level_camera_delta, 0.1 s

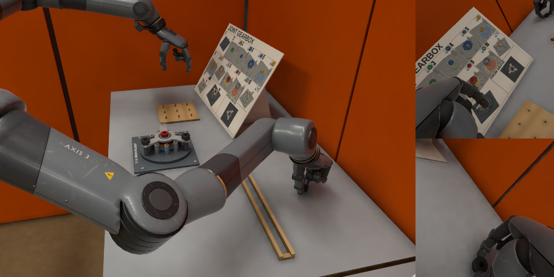R 245 539 658, 0 100 0, 75 0 66, 9, tips 16 28 123, 25 63 125, 6 44 66, -13 41 58. L -109 395 1133, 0 100 0, -100 0 7, 45, tips 16 -4 124, 27 -88 125, 6 -44 75, -13 -41 67. Base. Camera 559, 0 52 85, 100 0 0

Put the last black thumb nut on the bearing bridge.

R489481507500500500491t503510498i499491497m500500498r500500500 L500500500500500500499t500500500i500500500m500500500r500500500 B500500500
